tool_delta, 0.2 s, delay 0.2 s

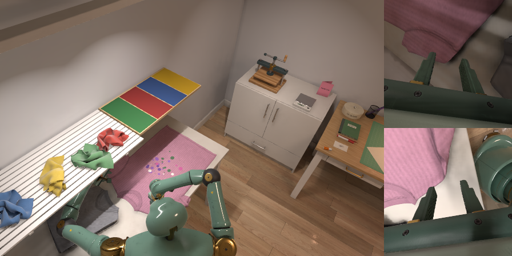R -83 1421 772, 0 100 0, 73 0 -69, 42. L -419 1448 991, 22 81 55, -51 58 -64, 42. Base. Camera 2302, 5 70 71, 100 -8 0

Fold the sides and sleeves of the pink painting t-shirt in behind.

R499500491500500494505 L502501494500501501505 B500500500
